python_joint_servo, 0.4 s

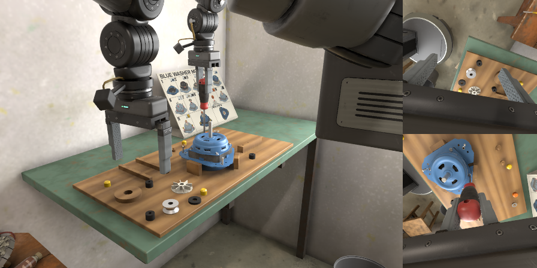R joints 120 16 -127 93 -62 27 -86, 562 -183 255, -1 -2 -100, 94 -33 0, 31. L joints 112 41 -114 130 -72 7 86, 420 271 204, 0 0 -100, 100 1 0, 110. Torso joints 767. Base. Camera 39 647 430, 51 -80 -32, -84 -54 -1
right.servo_j([2.091, 0.286, -2.216, 1.631, -1.079, 0.471, -1.506])
right.gripper.move(0.031)
left.servo_j([1.960, 0.721, -1.995, 2.261, -1.262, 0.123, 1.503])
left.gripper.move(0.110)
torso.move(0.767)
base.move(0.000, 0.000, 0.000)

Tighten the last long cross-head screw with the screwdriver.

right.servo_j([2.078, 0.292, -2.202, 1.640, -1.088, 0.442, -2.038])
right.gripper.move(0.000)
left.servo_j([1.961, 0.722, -1.995, 2.260, -1.263, 0.125, 1.501])
